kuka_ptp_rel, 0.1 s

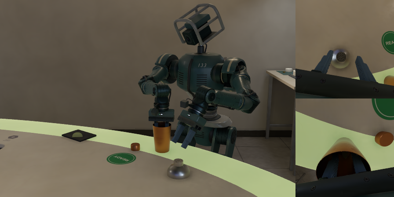R joints 80 -14 -70 42 -113 97 25, 541 89 992, 1 0 -100, 46 -89 0, 33. L joints 72 34 -49 59 -114 74 -10, 695 282 1048, 50 -24 -83, -43 -90 0, 58. Torso joints 437. Base. Camera 1757 948 1516, -77 -59 -23, -61 80 -2

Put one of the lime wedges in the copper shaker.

R: GRIP(42.1)
